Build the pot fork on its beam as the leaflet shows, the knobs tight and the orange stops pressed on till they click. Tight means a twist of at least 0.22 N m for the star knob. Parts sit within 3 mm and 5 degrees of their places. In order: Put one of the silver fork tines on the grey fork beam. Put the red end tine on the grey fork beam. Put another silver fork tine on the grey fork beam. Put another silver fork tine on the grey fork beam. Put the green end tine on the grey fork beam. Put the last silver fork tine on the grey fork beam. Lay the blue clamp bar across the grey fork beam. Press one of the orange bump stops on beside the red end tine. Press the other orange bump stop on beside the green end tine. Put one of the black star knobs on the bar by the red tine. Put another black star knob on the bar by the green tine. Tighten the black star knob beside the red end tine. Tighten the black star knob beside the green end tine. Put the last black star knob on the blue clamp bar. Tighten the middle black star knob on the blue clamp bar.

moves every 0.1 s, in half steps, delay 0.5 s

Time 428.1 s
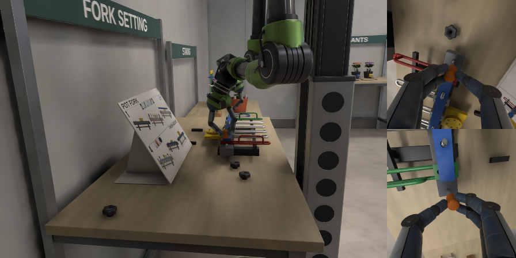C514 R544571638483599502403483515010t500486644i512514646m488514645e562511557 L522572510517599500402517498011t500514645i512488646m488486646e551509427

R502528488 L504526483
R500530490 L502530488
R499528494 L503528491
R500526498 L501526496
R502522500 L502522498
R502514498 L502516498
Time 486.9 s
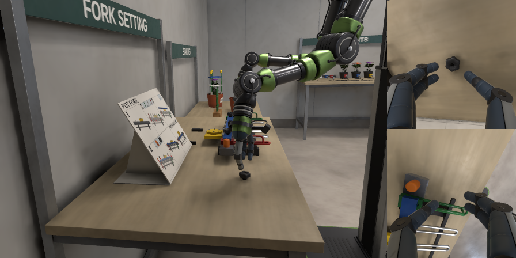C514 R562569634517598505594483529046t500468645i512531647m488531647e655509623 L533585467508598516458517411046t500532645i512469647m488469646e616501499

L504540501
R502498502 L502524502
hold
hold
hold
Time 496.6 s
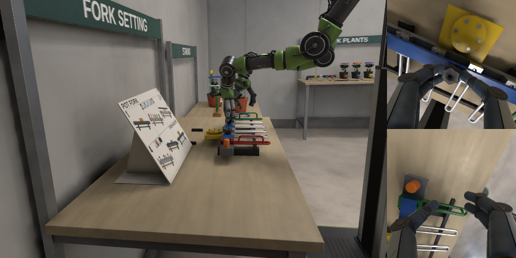C514 R562569634517598505594483529046t500468645i512531647m488531647e656509623 L533574572502598481497519598027t500523645i512480646m488479646e611497531

L506498489500652498500
L504498487498654498500
L502498488498654498500
L500498488496652501500
L498498488496652501500
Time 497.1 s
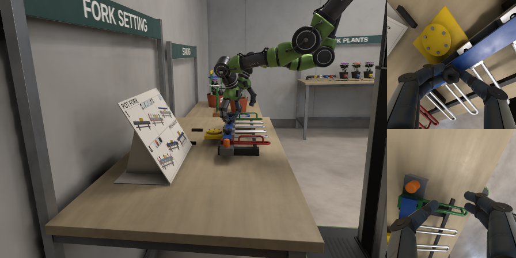C514 R562569634517599505594483529046t500468645i512531647m488531647e656509623 L534574572485598489584518550026t500523645i512480646m488479646e604492535

L496498488498652500500
L494498491498654500500
L494498491498654500500
L493498493498652502500
L493496495498652502500
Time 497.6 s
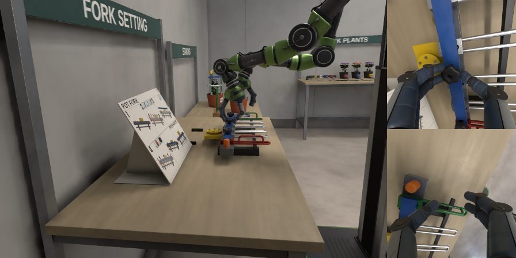C514 R562569634517599505594483529046t500468645i512531647m488531647e656509623 L534574572483598508586518452027t500523645i512480646m488479646e602490538

L493496497499652504500
L494496499499652504500
L494496501501652504500
L496498503500650502500
L499498504500646502500
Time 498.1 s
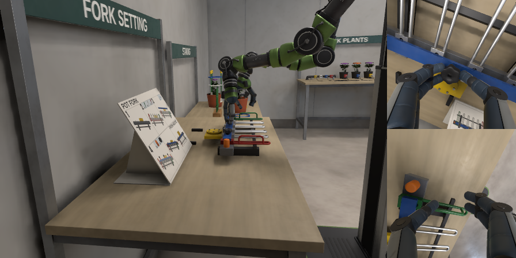C514 R562568634516599505594483529046t500468645i512531647m488531647e655509623 L534574571499598519500519402026t500522645i512479646m488478646e607493538

L499496504500640502500
L501496504501622504500
L500496502500602502500
L502496502502566502500
hold
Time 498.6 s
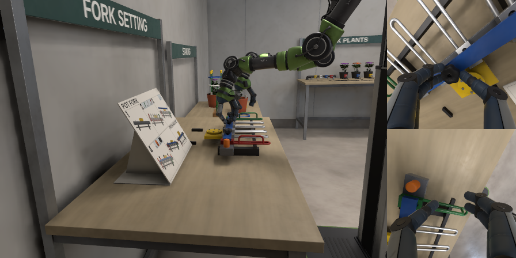C514 R562568634517598505594483529046t500468645i512531647m488531647e655509623 L533574571515598511415519452026t500522645i512480646m488478646e614498534

hold
L502496500500504500500
hold
hold
hold
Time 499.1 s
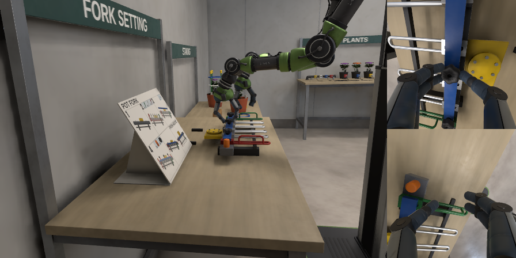C514 R562569634517598505594483529046t500468645i512531647m488531647e656509623 L532574572518598498404518521026t500522645i512480646m488478646e616500531

Lt500494498i500505498m500506498
L502494498500496500500t500499500i500501500m500501500
L502492498500474500500t500502500i500498500m500498500
L501488496500444500500t500503500i500497500m500497500
L503490495498410500500t500504500i500496500m500496500
L503492493498384500500t500506500i500492500m500493500
L503496493496364499500t500506500
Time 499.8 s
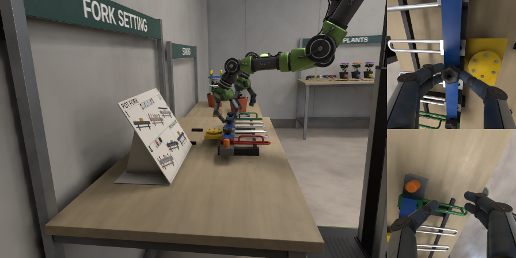C514 R562569634517598505594483529046t500468645i512531647m488531647e656509623 L532574572518598498405518524027t500523645i512479646m488478646e616500531

L503496493496352499500
L503498493496344499500t500502501i500497500
L505498493496342501500t500501501
L505498495496342501500
L508498497498342500500
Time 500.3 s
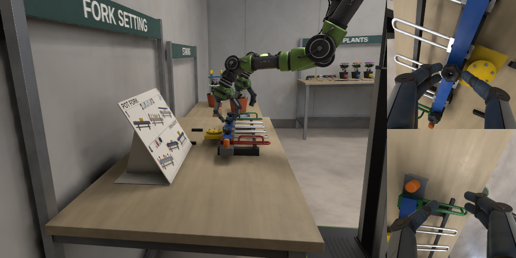C514 R562568634517598505594483529046t500468645i512531647m488531647e656509623 L533572571518598505403518484036t500527645i512475646m488474647e616500532

L510498496498342498500
L508498499500342498500
L508498499500344498500
L508498501500344498500
L506496501500344498500
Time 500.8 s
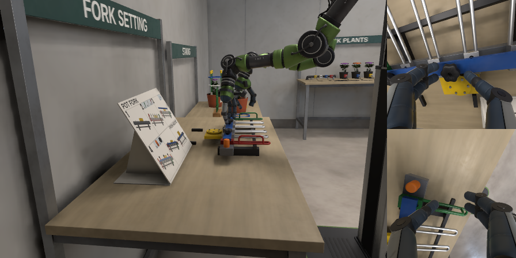C514 R562569634517598505594483529046t500468645i512531647m488531647e656509623 L533572571506598517466518408045t500532646i512469646m488469647e610495537

L506496501500342498500
L507498503500342498500
L505498503500342498500
L503498504502342498500
L503498504502342498500
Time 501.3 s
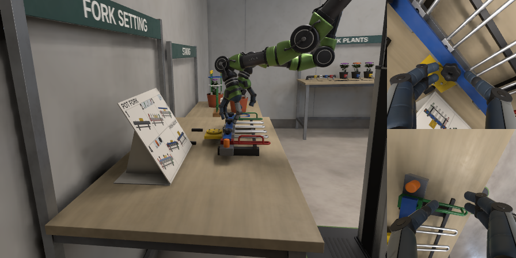C514 R562569634517598505594483529046t500468645i512531647m488531647e656509623 L534572571487598514566519428046t500532646i512469646m488469647e604491538

L501498504502342500500
L498498502502344500500
L498500502502348500500
L498502502502356502500
L498504502502372502500
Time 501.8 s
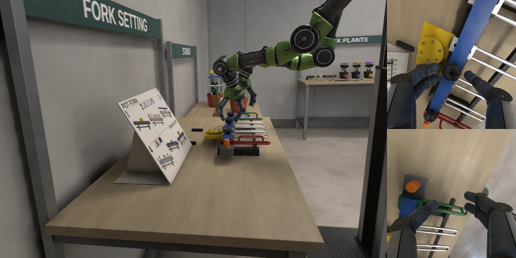C514 R562569634517598505594483529046t500468645i512531647m488531647e656509623 L534572572483598495595518526046t500532646i512469646m488469647e603491535

L500506500502396502500
L500502500502432502500
hold
hold
L502500500500496500500
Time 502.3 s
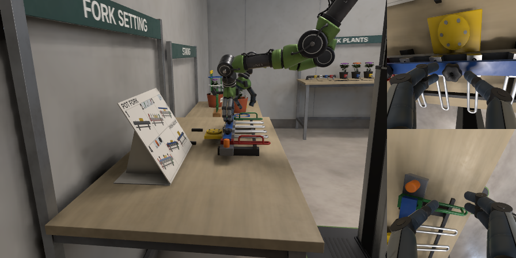C514 R562568634517598505594483529046t500468645i512531647m488531647e656509623 L533572572496598482523518596046t500532646i512469646m488469647e609496531

hold
hold
L502498498
hold
hold
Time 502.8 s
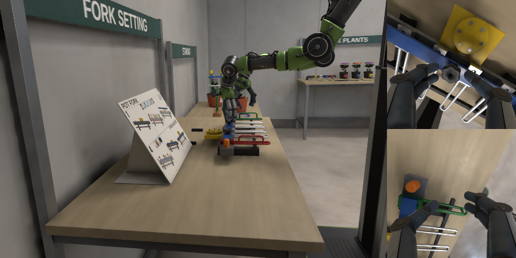C514 R562569634517598505594483529046t500468645i512531647m488531647e656509623 L533573572504599483476517596046t500532646i512469646m488469647e613499530

L501498496
hold
hold
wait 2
Lt500491500i500508500m500509500
Lt500497499i500502500m500503499
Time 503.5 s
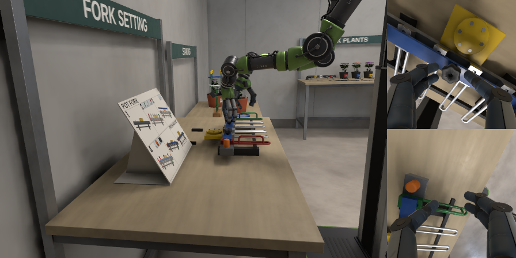C514 R562568634517598505594483529046t500468645i512531647m488531647e656509623 L533573572505598483476517595046t500532646i512469646m488469647e613499530

Lt500489497i500508499m500509498
Lt500499500i500505500m500505500
Lt500501500
Lt500502501i500504501m500503501
Lt500494498i500503499m500503499
Lt500482494i500511496m500511496
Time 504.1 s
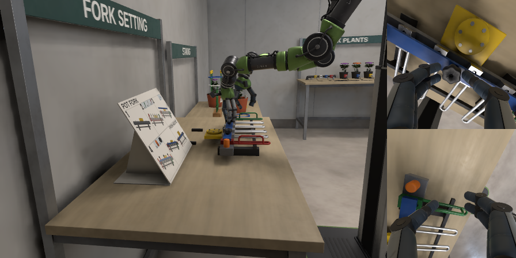C514 R562569634517598505594483529046t500468645i512531647m488531647e656509623 L533573572505598483476517595037t500527646i512473646m488474646e613499530

L502498500t500473490i500517493m500518493
hold
L504496497500514500500m500518494
L504496497500540500500t500478492i500515495
L506496497500574500500t500479492m500517494
L508496497500606500500i500514495m500516494
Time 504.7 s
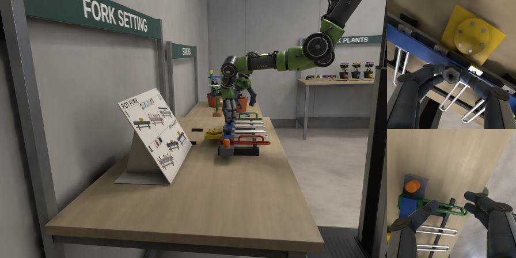C514 R562569634517598505594483529046t500468645i512531647m488531647e656509623 L533573572505598483476517595027t500524644i512481645m488480646e613499530

L508496497500630500500t500480493i500513496
L507498495500644500500i500512496m500515495
L507496493500652500500t500481493
L507498493500658500500m500514495
L507498491500658498500
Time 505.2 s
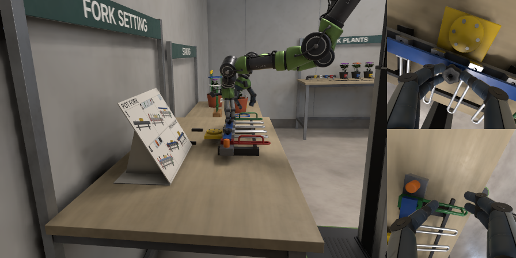C514 R562569634517598505594483529046t500468645i512531647m488531647e656509623 L533573572500598483499517598026t500523644i512481645m488480646e612498531

L505496491500660498500t500481493i500511496
L504496489498658498500
L502496489498658498500
L500498490498658498500
L498496490498660498500
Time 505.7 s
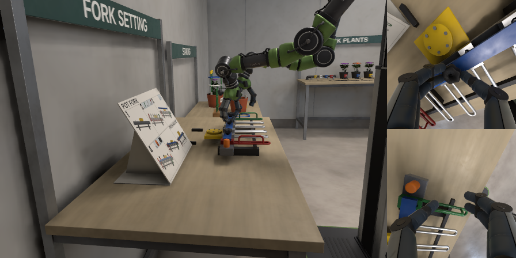C514 R562569634516599505594483529046t500468645i512531647m488531647e656509623 L534573572484598490582518554026t500524644i512481645m488480646e605493534

L498496490498660500500
L496496490498660500500
L495496493498658502500
L495496493498658502500
L495496495498658502500
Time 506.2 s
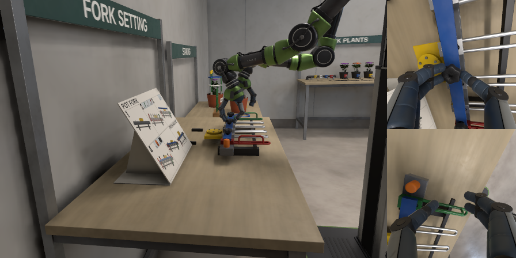C514 R562569634517599505594483529046t500468645i512531647m488531647e656509623 L534574572485598510586518452026t500523644i512481645m488480646e602490538

L495498497498658502500t500482494i500513496m500515495
L496496499498658502500
L496496501498658502500
L496498501501656504500
L498498502501650504500
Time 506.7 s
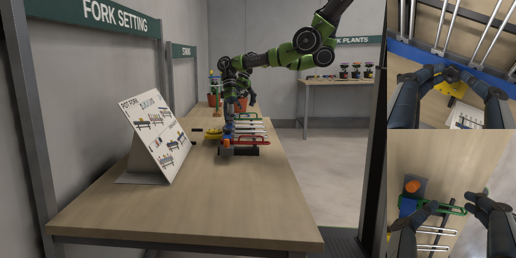C514 R562569634517599505594483529046t500468645i512531647m488531647e655509623 L534574571502598519496519402026t500523644i512480646m488480646e606493538

L498498502501636504500
L500496502501616504500
L500496500500586502500t500483495m500515495
L500496500500552502500
hold
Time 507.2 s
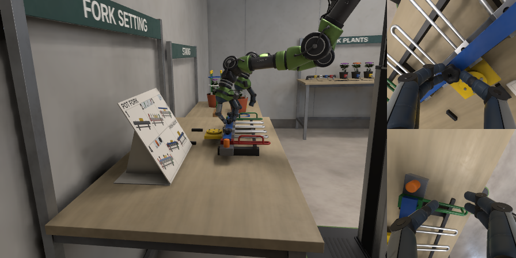C514 R562569634517598505594483529046t500468645i512531647m488531647e655509623 L533574571517598507411519458026t500523644i512480646m488479646e613498535

Lt500484495i500512496m500514495
L502498498t500486495i500511496
Lm500513495
Lt500490497i500508497m500510497
L502496498t500496499i500503499m500503499
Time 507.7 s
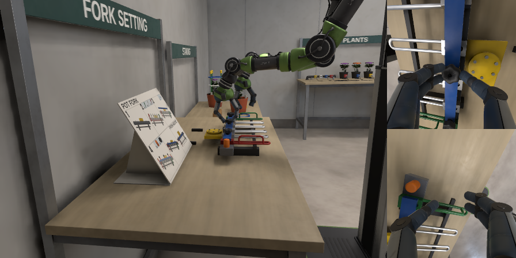C514 R562569634517598505594483529046t500468645i512531647m488531647e656509623 L533574572517598496404517522026t500523645i512480646m488479646e616500532

L502494498500496500500t500501500i500499500m500499500
L501492496500474500500t500502500i500498500m500498500
L501490496500444500500t500503500i500497500m500497500
L503490495500410500500t500504500i500496500m500496500
L503494495500382500500t500506500i500492500m500492500
L503498493500362500500t500505500i500493500m500494500
L501498494500350500500t500504500i500494500
L501498494500344500500
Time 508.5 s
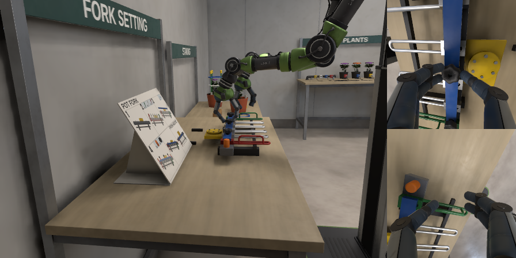C514 R562569634517598505594483529046t500468645i512531647m488531647e656509623 L532573571517599496404517521030t500525645i512479646m488477647e617500531

L503498495498342500500
L505498495498342500500
L508498497498342500500
L510498496498342500500
L510498498498342498500
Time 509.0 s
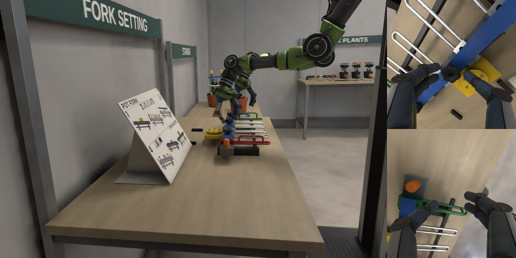C514 R562569634517598505594483529046t500468645i512531647m488531647e656509623 L533572571515598510417518447044t500531645i512471646m488470647e614498534

L508496501498342498500
L508498501500342498500
L506496501500342498500
L506498501502342498500
L505496503502342498500
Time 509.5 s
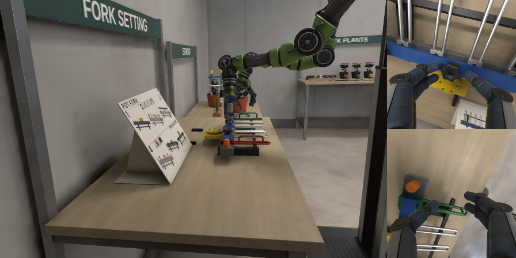C514 R562569634517598505594483529046t500468645i512531647m488531647e656509623 L533572571498598518509518402046t500532645i512469646m488469647e607493538

L503498504502342498500
L503498504502342498500
L503498504502342498500
L501498504502342500500
L499498504502342500500
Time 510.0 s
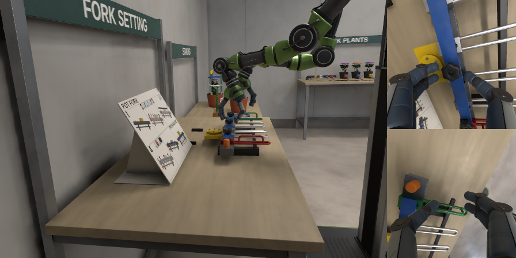C514 R562569634517598505594483529046t500468645i512531647m488531647e656509623 L534572571483598506591518464046t500532645i512469646m488469647e602490538

L498502502502346500500
L498504502502354500500
L498504500502372502500
L498504500502394502500
L500502500502432502500
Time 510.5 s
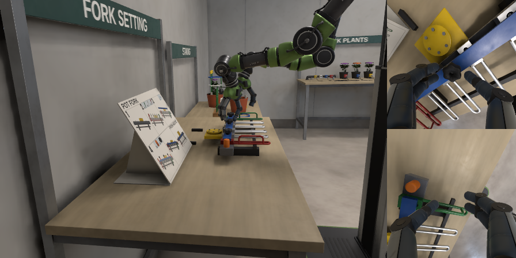C514 R562569634517598505594483529046t500468645i512531647m488531647e656509623 L534572572487598488574518565046t500532645i512469646m488469647e605493533

L500500500500464502500
hold
hold
hold
L502498500500500500500
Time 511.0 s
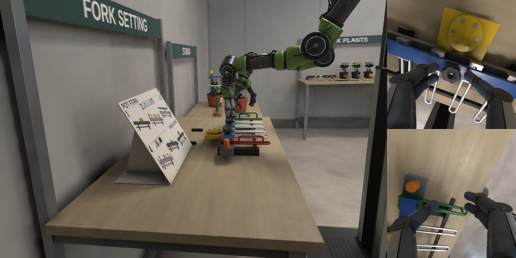C514 R562569634517598505594483529046t500468645i512531647m488531647e656509623 L533573572502598483489518598046t500532645i512469646m488469647e612498531

hold
Lt500492500i500508500m500509500
Lt500498500i500501500m500502500
Lt500490498i500508499m500508498
Lt500496500i500504500m500505500
hold
Lt500503501i500503501m500503501
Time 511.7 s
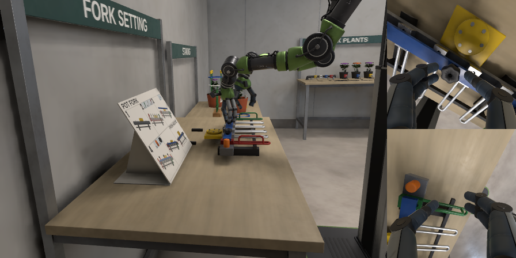C514 R562569634517598505594483529046t500468645i512531647m488531647e656509623 L533573573505598483473517595046t500532645i512469646m488469647e613499530

Li500504501m500498500
L504500497t500493498i500504499m500506498
Lt500486496i500508497m500510497
Lt500481494i500511496m500514496
Lt500484494
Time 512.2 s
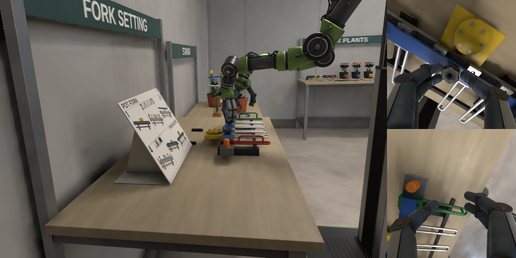C514 R562569634517598505594483529046t500468645i512531647m488531647e656509623 L533573573505598483473517595031t500524645i512477646m488477647e613499531

Lt500484495i500511497m500513496
L504498497500514500500t500486496
L504498497500540500500i500510497
L506498499500574500500m500512497
L508498499500606500500t500485495
L508498497500630500500t500483494i500511496m500513496
L510500496500646500500t500482493i500512496m500514495
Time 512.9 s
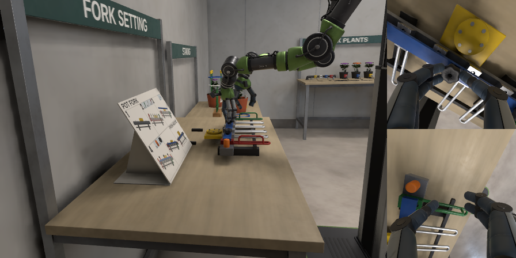C514 R562569634517598505594483529046t500468645i512531647m488531647e656509623 L533573573505598483473517595026t500522644i512479646m488479646e613499530

L509498494500654498500
L509498492500656498500t500483494i500511496m500513496
L507498491500658498500
L507498491500658498500
L504498489498660498500
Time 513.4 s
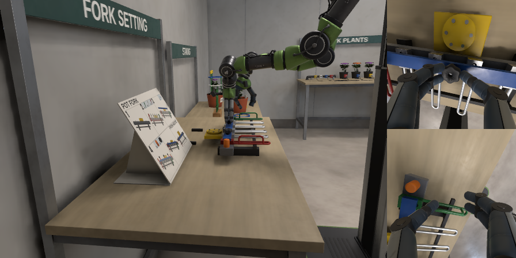C514 R562569634517598505594483529046t500468645i512531647m488531647e656509623 L533573573495598483522518596026t500523645i512480646m488479646e610497531

L502498489498660498500
L500498490498660498500
L500498490498658498500
L498498490498658500500
L497498492498658500500
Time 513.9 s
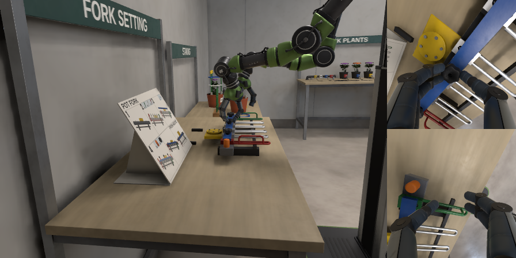C514 R562569634516599505594483529046t500468645i512531647m488531647e656509623 L534574572482598496595518526026t500523644i512480646m488479646e603492535

L497498492498658500500
L495498495498658500500
L495498497498658502500
L496498499498660502500
L496498499498660502500
